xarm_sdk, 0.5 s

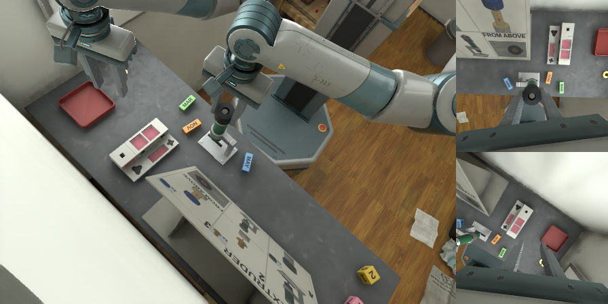R 729 -327 985, 0 0 -100, 34 -94 0, 44. L 598 -107 960, 0 0 -100, 10 -100 0, 42. Camera 919 11 1543, -39 -8 -92, -59 78 18
right.set_servo_cartesian([729.4, -326.6, 985.2, -179.9, -0.2, 20.0])
right.set_gripper_position(292)
left.set_servo_cartesian([598.3, -107.3, 959.6, 179.9, 0.0, 5.5])
left.set_gripper_position(279)

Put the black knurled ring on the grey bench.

right.set_servo_cartesian([729.4, -326.6, 985.1, -179.9, -0.1, 20.0])
left.set_servo_cartesian([598.6, -107.0, 965.5, 180.0, 0.1, 23.5])
left.set_gripper_position(213)
